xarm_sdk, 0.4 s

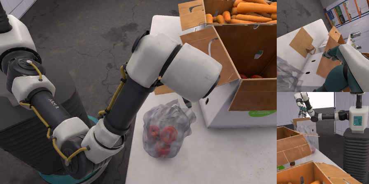R 425 -503 405, 36 -9 -93, 44 90 9, 96, tips 15 -10 123, 21 100 126, 4 104 125, -12 105 122, -28 103 103. Camera 150 -705 784, 33 52 -79, 85 -53 0
arm.set_servo_cartesian([424.5, -503.3, 405.3, 174.7, 21.1, 152.1])
arm.set_gripper_position(850)
arm.move_thumb(15.1, -10.4, 123.2)
arm.move_index(20.6, 99.7, 126.1)
arm.move_middle(4.1, 104.3, 125.1)
arm.move_ring(-12.5, 104.7, 121.5)
arm.move_little(-28.1, 103.4, 102.8)

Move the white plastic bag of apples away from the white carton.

finish()
